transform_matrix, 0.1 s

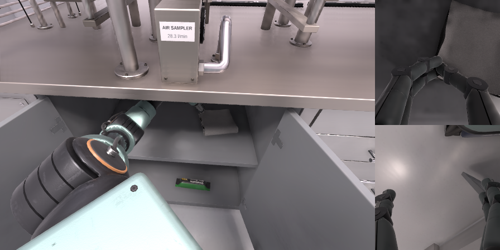R 328 -237 348, 0 0 -100, 0 100 0, 126, tips 0 -75 146, 12 74 147, -12 74 147. L 612 553 447, 53 -18 -83, -32 -95 0, 0, tips 0 6 145, 12 -1 145, -12 -5 147. Head 50 44. Camera 105 64 1021, 46 55 -70, 76 -64 0
right matrix: -1.000 0.000 -0.002 0.328 0.000 1.000 -0.001 -0.237 0.002 -0.001 -1.000 0.348; gripper: 0.126; thumb: 0.000 -0.075 0.146; index: 0.012 0.074 0.147; middle: -0.012 0.074 0.147
left matrix: 0.785 -0.325 0.528 0.612 -0.269 -0.946 -0.183 0.553 0.559 0.002 -0.829 0.447; gripper: 0.000; thumb: 0.000 0.006 0.145; index: 0.012 -0.001 0.145; middle: -0.012 -0.005 0.147
head: 0.870 0.769

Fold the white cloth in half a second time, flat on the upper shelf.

right matrix: -1.000 0.000 -0.001 0.328 0.000 1.000 0.000 -0.237 0.001 0.000 -1.000 0.349
left matrix: 0.785 -0.325 0.528 0.612 -0.269 -0.946 -0.183 0.552 0.559 0.002 -0.829 0.447; gripper: 0.030; thumb: 0.000 0.024 0.145; index: 0.012 -0.022 0.146; middle: -0.012 -0.027 0.146
